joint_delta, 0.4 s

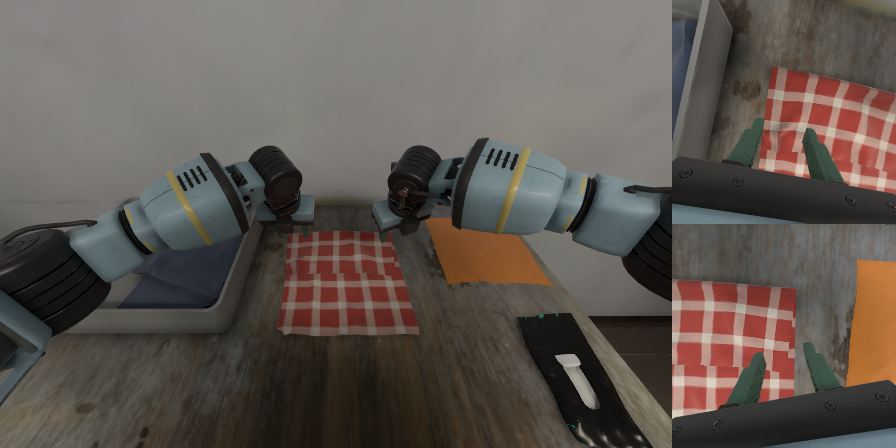R joints 122 24 -98 78 -105 73 -139, 663 -136 863, 34 -3 -94, 27 -95 13, 47. L joints 109 19 -77 74 61 -83 54, 669 101 861, 35 0 -94, 0 -100 0, 48. Torso joints 358. Base. Head 0 40. Camera 216 0 1269, 76 0 -64, 0 -100 0

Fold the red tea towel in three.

R498467533409548526572503 L522469515425537474452504 B500500500 E501500
